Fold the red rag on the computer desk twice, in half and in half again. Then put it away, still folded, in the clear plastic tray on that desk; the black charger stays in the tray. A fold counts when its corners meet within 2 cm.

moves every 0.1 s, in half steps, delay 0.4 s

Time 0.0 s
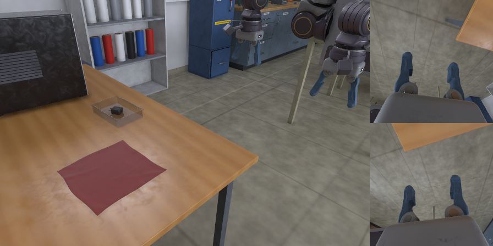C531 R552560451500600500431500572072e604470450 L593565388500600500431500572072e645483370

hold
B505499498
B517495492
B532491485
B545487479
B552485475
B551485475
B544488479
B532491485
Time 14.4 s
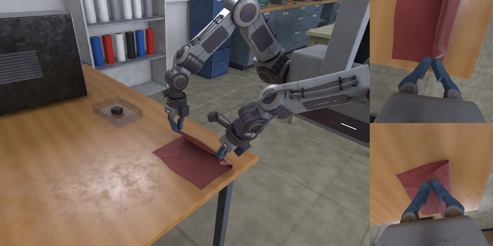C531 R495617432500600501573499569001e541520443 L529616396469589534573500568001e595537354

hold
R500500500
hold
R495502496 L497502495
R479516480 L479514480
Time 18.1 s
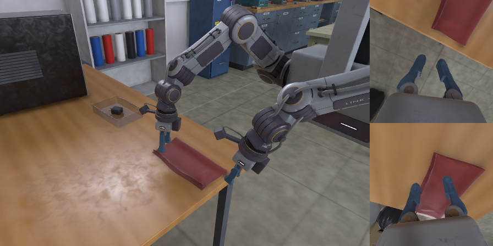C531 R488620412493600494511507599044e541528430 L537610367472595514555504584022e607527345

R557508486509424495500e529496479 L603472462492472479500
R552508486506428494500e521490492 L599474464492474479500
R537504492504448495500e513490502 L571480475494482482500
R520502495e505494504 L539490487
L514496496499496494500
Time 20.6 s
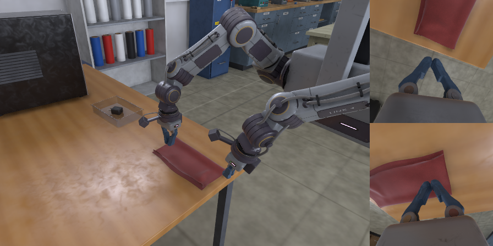C531 R488623422500600500432500573000e536531432 L529619380473592529568496574000e595540350

R480520481 L476524482501502502500
R479508480 L476510479
R477502481 L477502481
R479500480 L480502481
R481502483 L481500483
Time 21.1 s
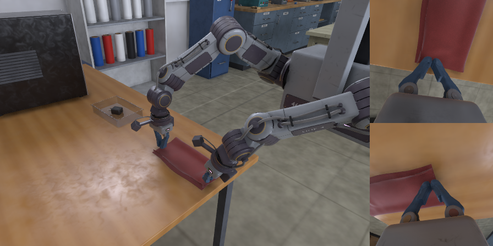C531 R482629423500600500432500573000e531538433 L518628383469589534573500568000e589551353

R487504489 L486502487
L493504495
R499504498
L500502500
hold
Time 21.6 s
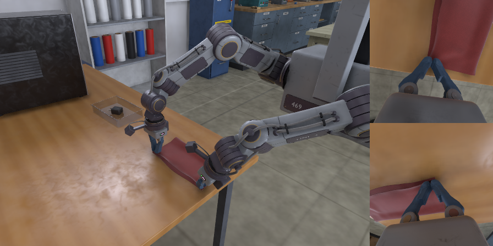C531 R478630419500600500432500574000e529541433 L514629379469589535574499567000e588555354

R499496498 L501496497
R499476498 L501476497
R502458496500500500540 L507454496500498500522
R515454494500500500540 L527444487497492495500
R526464490500500500540 L553444476496486489500
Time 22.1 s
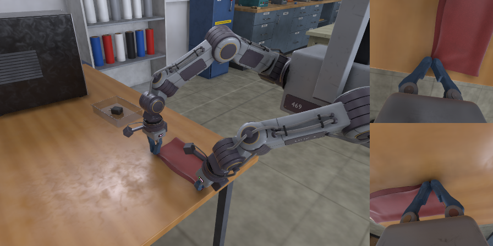C531 R477630419500600500432500574000e529541433 L513629379469589534574500567000e588555354

R540478486500500500540 L578450467493480483500
R550488483500500500540 L597452460491476480500e555422464
R555494480 L609454456489472476500
R559496478 L616456454489470476500
R563498477 L620456452488468475500
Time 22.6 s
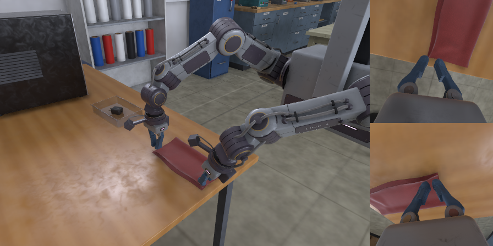C531 R480623417499600500432500574012e533535432 L520619375470591530569498572021e593544350

R563500477 L622456448486468476500
R563502477 L624456447486468476500
R563502477 L625456449484466477500
R563502477 L625458449484466477500
R560502479 L618460453484468479500
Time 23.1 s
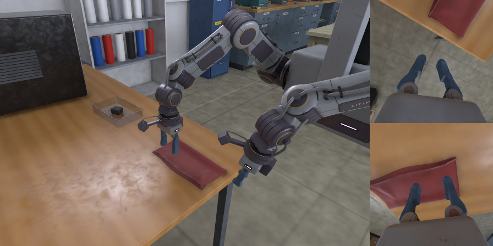C531 R493622413499600500432500574044e541529428 L543610366479596517551495586022e608528344

R543500487 L586472465489476485500e559472494
Le529486495
L517494493497494495500
hold
L500500500499500498500
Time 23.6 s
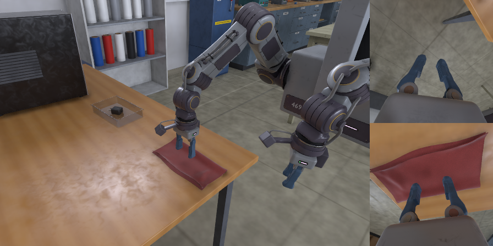C531 R506623408499600500432500574044e549526425 L569601356490599504529499596022e625517341

hold
hold
R501522497 L500500500
R501542497500502500500
R501552497
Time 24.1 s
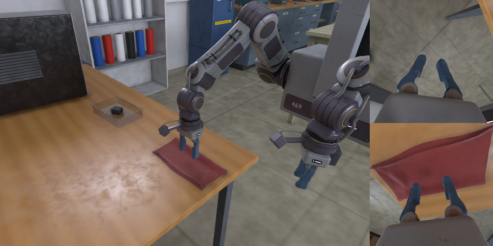C531 R506622408500600500432500574044e549525424 L569601355492600502528500596022e626517341

R501544497
R499528498
R500514500
R501508502500500500490
R501508502500500500490
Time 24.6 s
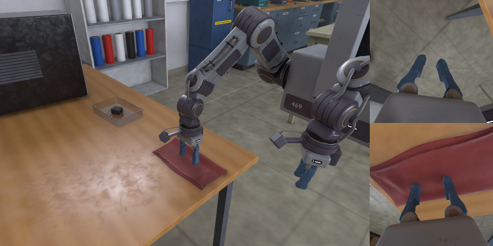C531 R506630408500600500433500574045e546529422 L570601355492600503528500596022e626517341

R500508500500500500490
hold
R503508501500500500490
R503508501500500500490
R503508501500500500490
R503508501500500500490
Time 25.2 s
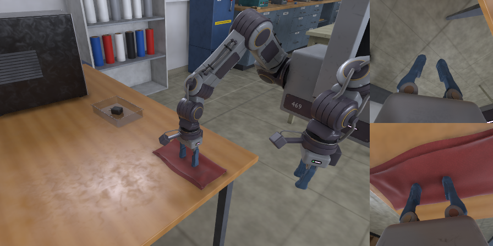C531 R506630407500600500433500574036e546530422 L569601355492600503528500596022e626517341

R503508501502500499490
R503508501502500499491
R503506501500500500494
hold
hold
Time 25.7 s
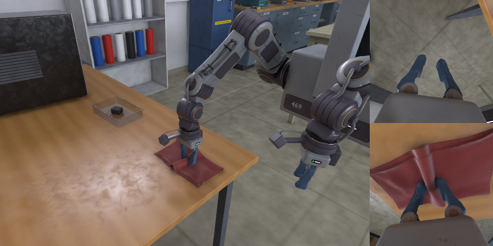C531 R506630407499600499433500574015e546530422 L569601355492600503528500596022e626517341

hold
hold
hold
hold
hold
hold
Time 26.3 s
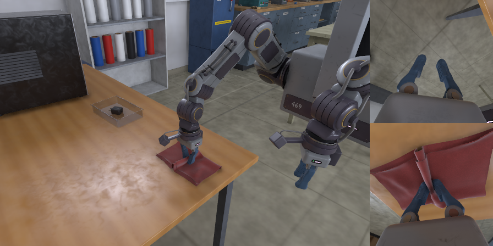C531 R506631407499600499433500574005e546530422 L569601355492600503528500596022e626517341

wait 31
R503500501
R501480502
R501454502
R500432500500500500495
R502422499
R504416495
R509410492
R512406489e544462521
R512410489
R508434491
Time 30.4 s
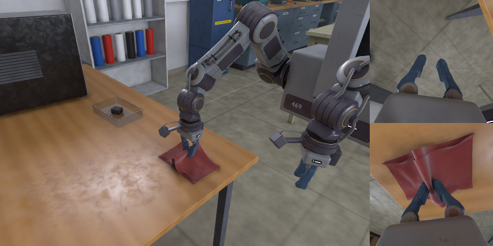C531 R506618407499600499433500574003e551523426 L569601355492600503528500596022e626517341

hold
hold
hold
hold
hold
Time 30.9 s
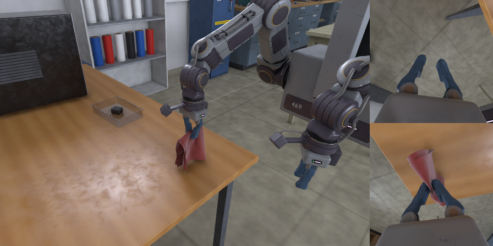C531 R508603405499600500433500574003e558516430 L570601355492600503528500596022e626517341

R481512520
R463526540500498500500
R447534556500496500500
R442536563
R440536564
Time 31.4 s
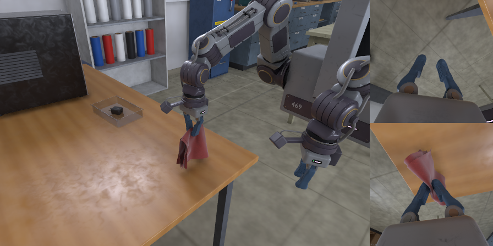C531 R508602405500600500433500574003e558516430 L570601355492600503528500596022e626517341

R440536564
R442538563
R444542562
R448546558
R452550553
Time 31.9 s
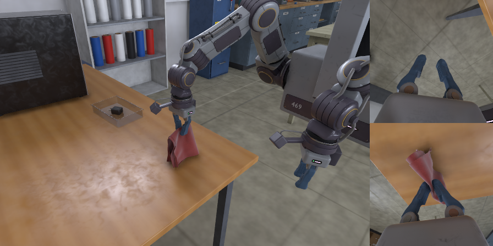C531 R497609417500600499432501573003e547521432 L570601355492600503528500596022e626517341

R454550548
R459548545
R462544543
R463540540
R464536537
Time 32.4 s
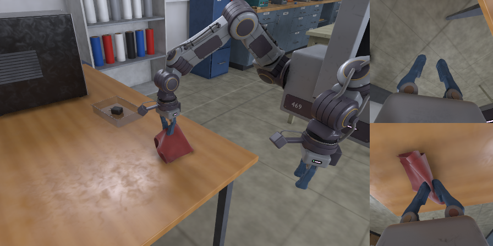C531 R486618429500600500432500573003e536528436 L569601355492600503528500596022e626517341

R467532535501500502523
R477522525
R489512513
hold
R500502500500500500500
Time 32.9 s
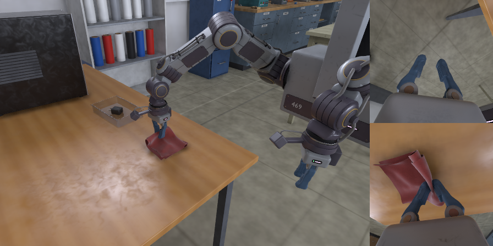C531 R478627437500600500432500573003e528536440 L570601355492600503528500596022e626517341

hold
R498498501
R493490504497500502500
R487480510494500506514
R485476511489500513500
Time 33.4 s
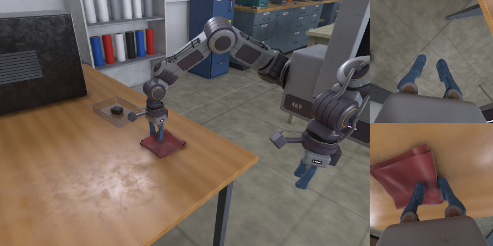C531 R476629440500600500432500573026e527537441 L570601355492600503528500596022e626517341

R488476507483500519500
R491478501477500525500
R492480498474500527500
R492480498475500528500
R493482500476500526500
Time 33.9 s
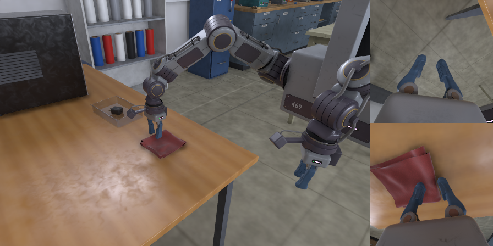C531 R474626441495600496431500573028e528534443 L569601355492600503528500596022e626517341

R496486498483500519500
hold
hold
hold
hold
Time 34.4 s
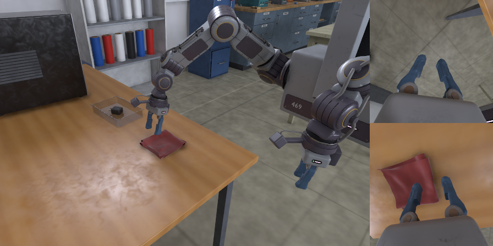C531 R473622441477595479432500573040e531529448 L569601355492600503528500596022e626517341

R504524500500502500500
R508544498
R510552497
R505544497500502500500
R502528499
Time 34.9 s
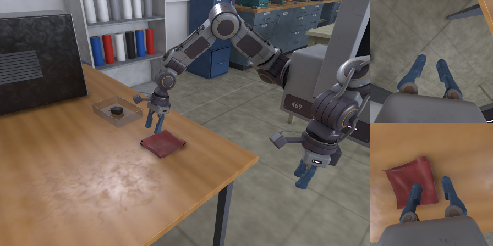C531 R473622440474594477432500573040e531529448 L569601355492600503528500596022e626517341

hold
hold
R502508499500500500460
hold
hold
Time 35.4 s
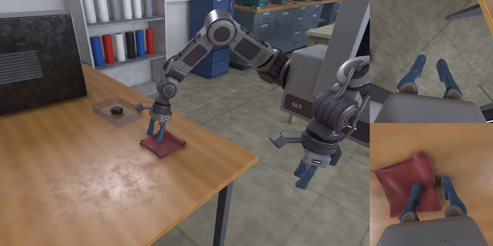C531 R474629440474594477433500574040e528533447 L569601355492600503528500596022e626517341

hold
hold
hold
hold
hold
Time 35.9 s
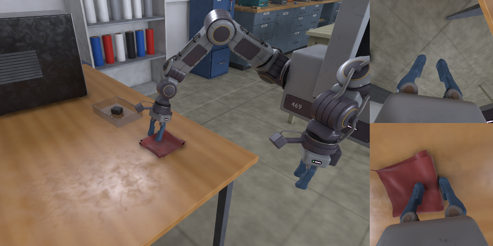C531 R474630439475594476432501574022e528533448 L569601355492600503528500596022e626517341

hold
hold
R501488502
R503462498
R504436495
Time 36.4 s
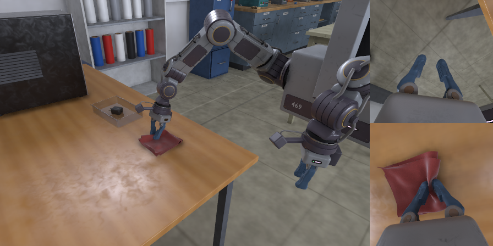C531 R474630440475594476432500574003e528533447 L569601355492600503528500596022e626517341

R504420495
R495418503
R480418518503498501500
R462424538504496502500
R446432554505494504500
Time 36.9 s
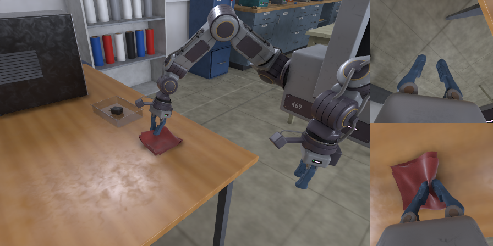C531 R474622439474594477433500574003e532528447 L569601355492600503528500596022e626517341

R436440569506494506500
R428446576506494506500
R425448578506494506500
R423450579506494506500
R437460566506494506500
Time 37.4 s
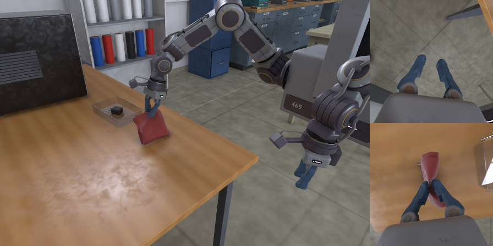C531 R467606447473594478431497572003e534523453 L569601355492600503528500596022e626517341

R462476543
hold
R496498505
hold
hold
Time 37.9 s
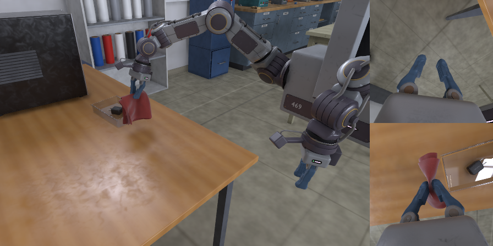C531 R453597461471594480428492569003e529529464 L569601355492600503528500596022e626517341

hold
hold
hold
R495502503501500502500
R474506522508502509500
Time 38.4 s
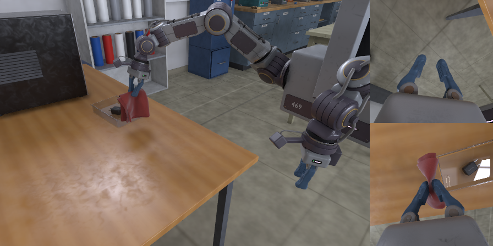C531 R452597462471594481428491569003e528529465 L569601355492600503528500596022e626517341

R450514545515504519500
R435524560521506525500
R431532565525506527500
R435542563524506525500
R440550556521506525500
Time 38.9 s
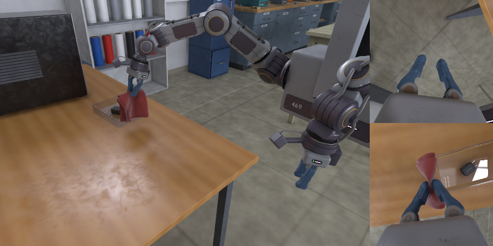C531 R448598466465593486429484569003e527531465 L570601355492600503528500596022e626517341

R447554552517506522500
R453552546515504519500
R457548541513504515500
R461546536510502513500
R465544532509502511500
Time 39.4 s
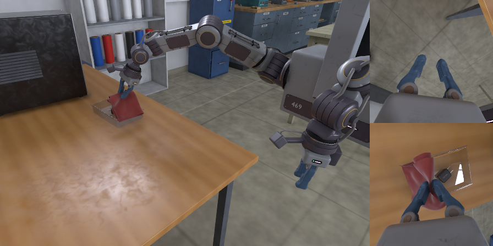C531 R436606477451587499436465568003e521542464 L569601355492600503528500596022e626517341

R467544531508502509500
R468542528505502509500
R470540529504502507523
R480526521
R489514513502500503500
